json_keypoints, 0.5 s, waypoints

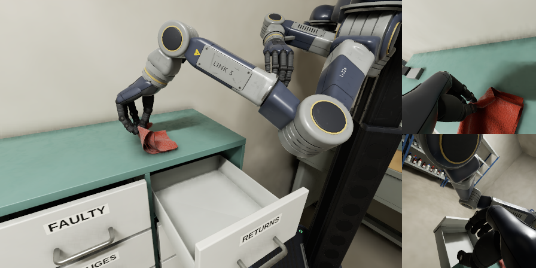R 242 176 1173, -5 34 -94, -12 93 34, 41, tips 15 19 124, 21 75 125, 4 75 125, -13 75 122, -28 77 109. L 590 375 1076, 1 -1 -100, -100 -3 -1, 0, tips 16 -42 125, 23 -55 127, 2 -50 126, -13 -47 121, -28 -49 109. Camera 327 814 1285, 20 -88 -42, -97 -24 3
{"right": {"points": [247.5, 135.0, 1285.3, 245.7, 147.4, 1162.1, 238.3, 204.5, 1183.2], "thumb": [14.7, 18.7, 124.0], "index": [21.2, 74.9, 125.0], "middle": [4.0, 75.2, 125.3], "ring": [-12.7, 75.4, 121.9], "little": [-27.6, 77.4, 108.9]}, "left": {"points": [589.0, 376.2, 1195.8, 579.8, 374.3, 1075.7, 599.8, 374.9, 1075.8], "thumb": [15.7, -42.2, 125.1], "index": [22.7, -54.8, 126.8], "middle": [1.6, -49.7, 125.6], "ring": [-12.5, -46.7, 121.2], "little": [-27.9, -48.7, 108.8]}}

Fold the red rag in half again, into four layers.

{"right": {"points": [247.5, 134.9, 1285.4, 245.6, 147.5, 1162.2, 238.3, 204.3, 1183.3], "thumb": [14.8, 19.2, 124.2], "index": [21.2, 74.3, 125.0], "middle": [4.0, 74.4, 125.3], "ring": [-12.6, 74.8, 121.8], "little": [-27.7, 77.0, 109.0]}, "left": {"points": [640.6, 425.5, 1166.8, 619.7, 411.2, 1049.0, 638.7, 416.8, 1046.7], "thumb": [19.7, -78.5, 105.0], "index": [19.4, -32.4, 116.3], "middle": [4.5, -39.8, 120.0], "ring": [-12.5, -47.5, 121.6], "little": [-27.8, -49.1, 108.8]}}
